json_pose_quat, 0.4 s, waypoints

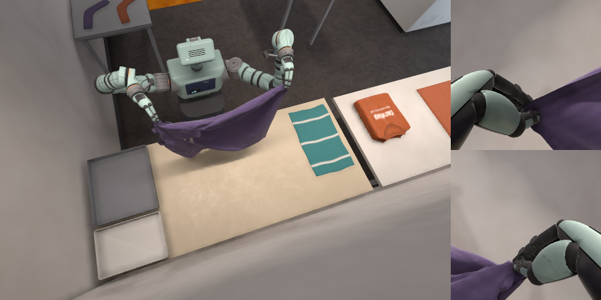R 475 -252 662, 68 19 -71, 68 19 71, 0, tips 15 39 102, 18 44 105, 6 43 104. L 473 308 672, 70 -12 -71, -70 12 -71, 0, tips 16 -36 103, 19 -48 106, 7 -45 105. Base. Camera 937 -126 1430, -32 12 -94, 29 96 3
{"right": {"position": [0.475, -0.252, 0.662], "rotation": [0.233, 0.559, 0.735, 0.304], "gripper": 0.000, "thumb": [0.015, 0.039, 0.102], "index": [0.018, 0.044, 0.105], "middle": [0.006, 0.043, 0.104]}, "left": {"position": [0.473, 0.308, 0.672], "rotation": [0.247, -0.596, 0.705, -0.293], "gripper": 0.000, "thumb": [0.016, -0.036, 0.103], "index": [0.019, -0.048, 0.106], "middle": [0.007, -0.045, 0.105]}, "base": [0.000, 0.000, 0.000]}

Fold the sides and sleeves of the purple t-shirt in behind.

{"right": {"position": [0.475, -0.257, 0.663], "thumb": [0.017, 0.066, 0.086], "index": [0.016, 0.024, 0.093], "middle": [0.004, 0.036, 0.100]}, "left": {"position": [0.473, 0.316, 0.672], "thumb": [0.017, -0.064, 0.086], "index": [0.016, -0.025, 0.093], "middle": [0.004, -0.034, 0.098]}}
